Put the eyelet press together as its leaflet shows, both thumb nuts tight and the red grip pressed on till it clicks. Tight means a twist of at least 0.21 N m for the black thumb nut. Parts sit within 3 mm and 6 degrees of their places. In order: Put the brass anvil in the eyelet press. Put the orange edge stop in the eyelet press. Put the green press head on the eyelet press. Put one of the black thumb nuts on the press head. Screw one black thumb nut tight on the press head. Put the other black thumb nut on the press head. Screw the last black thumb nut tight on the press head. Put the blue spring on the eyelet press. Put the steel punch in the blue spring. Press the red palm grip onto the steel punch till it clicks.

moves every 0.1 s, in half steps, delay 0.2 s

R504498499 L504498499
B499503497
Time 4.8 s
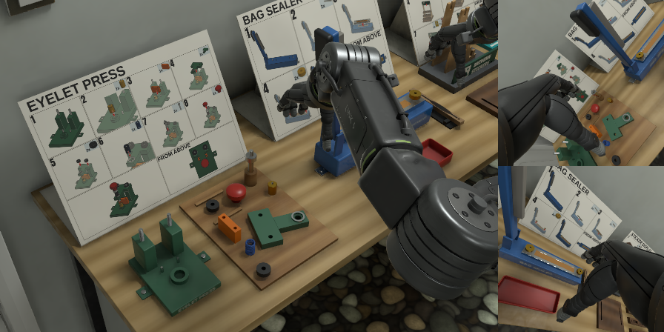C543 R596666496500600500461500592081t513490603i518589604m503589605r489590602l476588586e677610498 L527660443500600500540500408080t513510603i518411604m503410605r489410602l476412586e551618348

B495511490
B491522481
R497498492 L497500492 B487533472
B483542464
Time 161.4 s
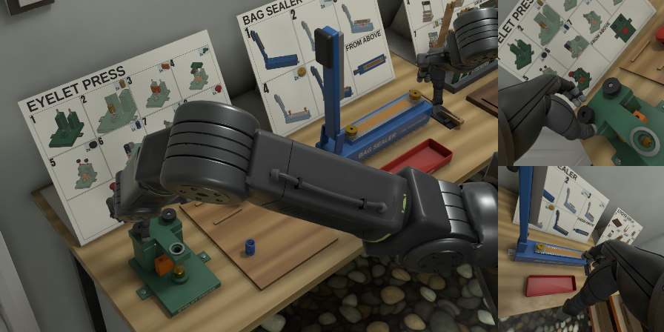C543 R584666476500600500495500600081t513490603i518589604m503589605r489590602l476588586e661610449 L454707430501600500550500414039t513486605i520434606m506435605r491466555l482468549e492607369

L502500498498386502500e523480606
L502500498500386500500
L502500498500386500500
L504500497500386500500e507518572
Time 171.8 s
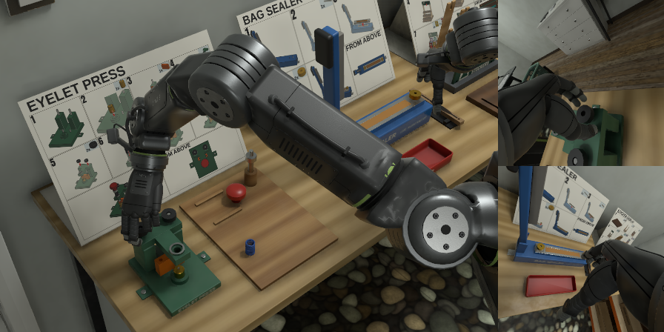C543 R584666476500600500495500600081t513490603i518589604m503589605r489590602l476588586e661610449 L453708429500600500518500598039t513487605i520435606m505435605r492466555l482467550e497615410

Lt500494500i499506500m500505500
Li500506500m500505500
Lt500495500i500506500m500505500
Lt500495500i500506500m500505500
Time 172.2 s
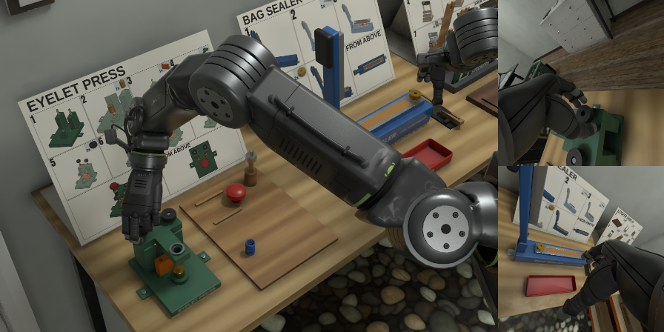C543 R584666476500600500495500600081t513490603i518589604m503589605r489590602l476588586e661610449 L453708429500600500516500599032t513484605i520439606m505438605r492466555l482467550e497615411

Lt499495500i500506500m500505500
Lt499495500i500506500m500505500
Lt500498499i500502499m500501499
Lt501489497i499505498m500504498r500500499l500500499
Lt502481494i498509497m500508497r500500497l500500498
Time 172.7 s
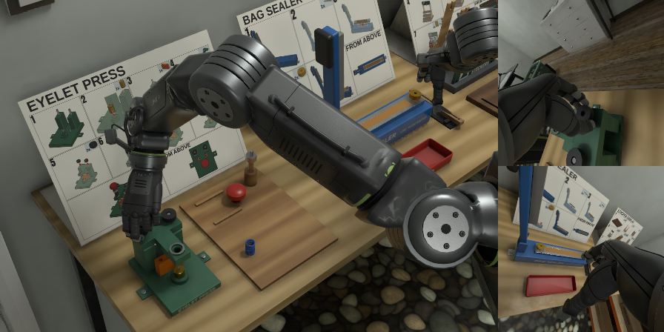C543 R584666476500600500495500600081t513490603i518589604m503589605r489590602l476588586e661610449 L453708429500600500516500599022t513480605i520446606m505444606r492466555l482467550e497615411

L504498497500502500500t502476492i498512496m500511496
L504498497500514500500t502478492l501500498
L504498497500530500500t502477492i498512496r500500498l501499498
L502498498500552500500r500500498e514474499
L502496500500568500500m499511496r500500498l500500498
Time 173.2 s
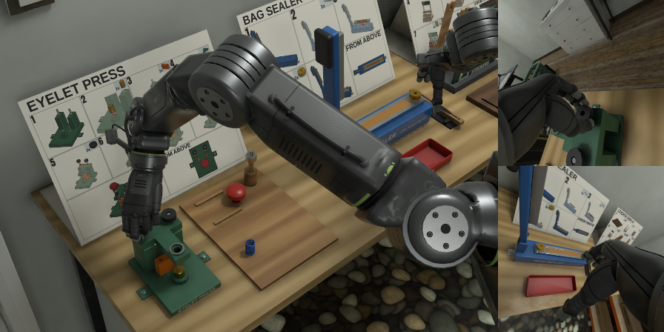C543 R584666476500600500495500600081t513490603i518589604m503589605r489590602l476588586e661610449 L453708429500600499519501598019t513478604i520447605m506444605r492466553l482467548e497615411

L502496500500580500500e511462482
L502496500502584500500m499510496r500500498l500500498e502464469
L502496500502586500500e494470456
L502498500500586500500e493474452
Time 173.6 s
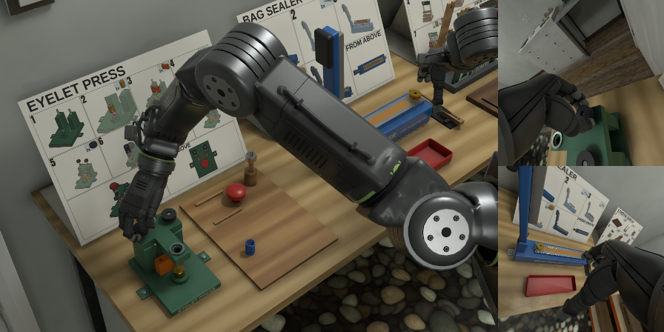C543 R584666476500600500495500600081t513490603i518589604m503589605r489590602l476588586e661610449 L453708430500600499551501586019t514477604i520447605m505445605r492466550l482467546e500610409

L504498499500586500500i499510497r500499498l500499499
L504496497500586500500e493480452
L504496497500586500500e490484445
L504496499500586500500
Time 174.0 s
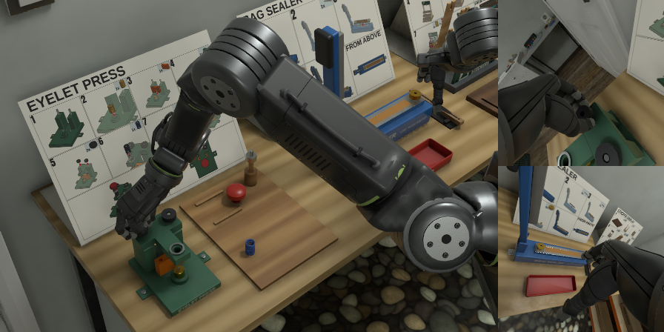C543 R584666476500600500495500600081t513490603i518589604m503589605r489590602l476588586e661610449 L453708430500600500587500550018t514478604i520448605m505445605r492466549l482466544e499605402

L504496499500586500500
L504496497502586500500
L504498497500586500500t499478492r500499499l500499499
L502498498500586500500
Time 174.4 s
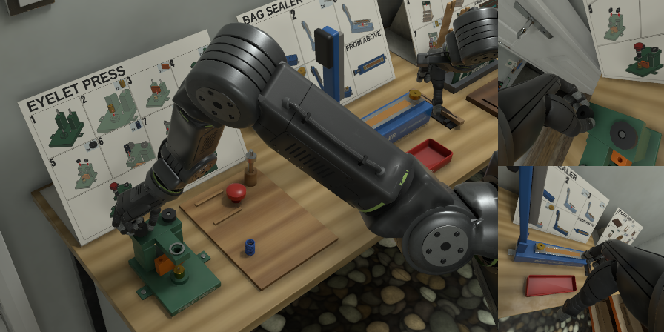C543 R584666476500600500495500600081t513490603i518589604m503589605r489590602l476588586e661610449 L453708430500600499600500502018t515478604i520448605m505445605r492465548l482465544e498602393

L502496498500586500500
L502496498502586500500
L502496498502586500500
L502496498500586502500
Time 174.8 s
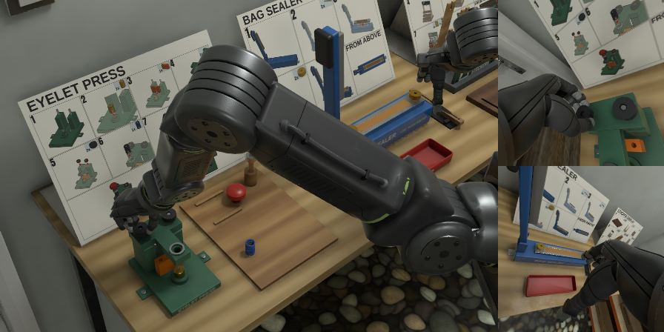C543 R584666476500600500495500600081t513490603i518589604m503589605r489590602l476588586e661610449 L454708430500600499588499453018t514477604i520448605m505445605r492465547l482464543e495602381

L502496498500586502500
L499496496500586502500
L500496498500586500500
L500496498500586500500t498478492r499499500e479548473
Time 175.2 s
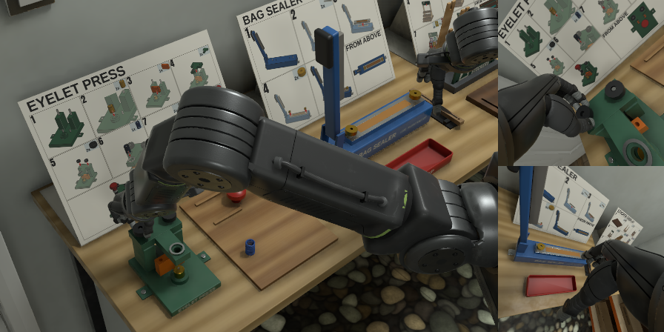C543 R584666476500600500495500600081t513490603i518589604m503589605r489590602l476588586e661610449 L454708430500600500554500416018t514477604i520448605m505445605r492465547l482464543e492607370

L500496498500586500500
L500496498500586500500
L498496498500586500500
L498496498502584500500
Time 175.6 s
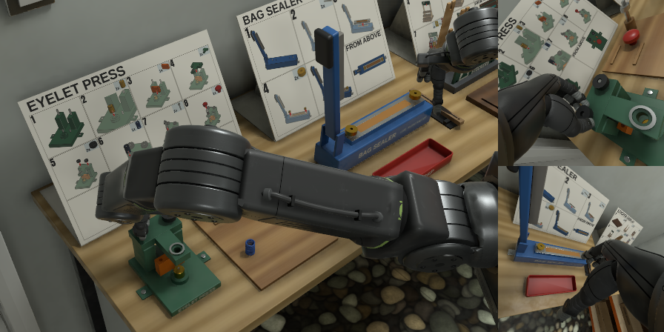C543 R584666476500600500495500600081t513490603i518589604m503589605r489590602l476588586e661610449 L454708430500600500506500400018t513477604i520448605m505445605r491464547l482464543e489614364

L498496498502584500500
L498496498502582500500
L498496498500572500500
L498496500500556500500
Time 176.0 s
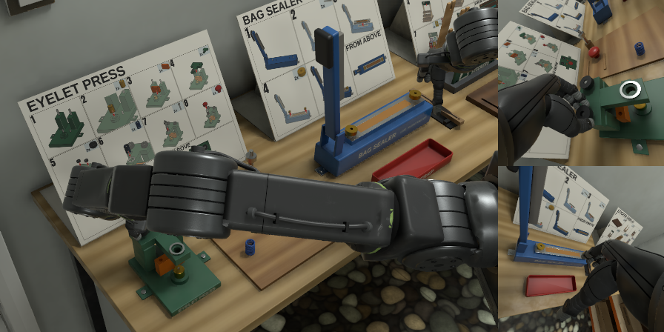C543 R584666476500600500495500600081t513490603i518589604m503589605r489590602l476588586e661610449 L454708429500600500457500410018t513477604i520448605m505445605r491464547l482464543e485623366

L500496500500534500500
L500496500
hold
hold
